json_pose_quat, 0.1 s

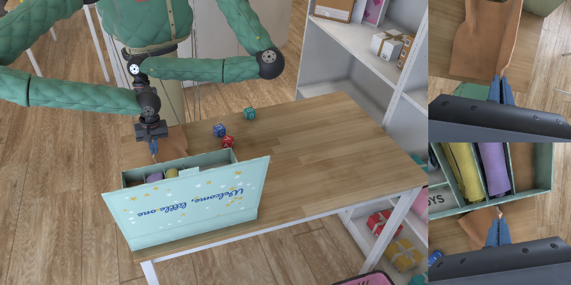R 586 -205 107, 0 -7 -100, -16 -99 7, 3. L 379 -173 100, 34 -11 -93, -15 -99 7, 3. Base. Camera 1492 -335 962, -67 28 -68, 42 91 -4
{"right": {"position": [0.586, -0.205, 0.107], "rotation": [0.034, 0.996, -0.079, 0.002], "gripper": 0.003}, "left": {"position": [0.379, -0.173, 0.100], "rotation": [0.046, 0.981, -0.069, 0.177], "gripper": 0.003}, "base": [0.000, 0.000, 0.000]}

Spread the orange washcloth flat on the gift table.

{"right": {"position": [0.583, -0.224, 0.089], "rotation": [0.058, 0.995, -0.076, -0.002], "gripper": 0.001}, "left": {"position": [0.375, -0.191, 0.083], "rotation": [0.070, 0.977, -0.065, 0.191], "gripper": 0.006}}
